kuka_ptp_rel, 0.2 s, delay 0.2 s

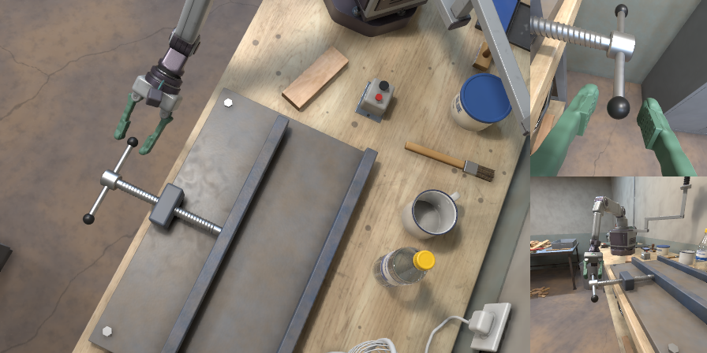R joints -10 82 78 -36 -43 10, 601 190 944, 69 53 -49, 63 -78 5, 41. Camera 532 578 1949, -14 -22 -96, -94 34 6

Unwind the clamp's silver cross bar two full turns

PTP_REL {A1 0.05, A2 0.05, A3 -0.05, A4 -0.19, A5 -0.18, A6 0.27}
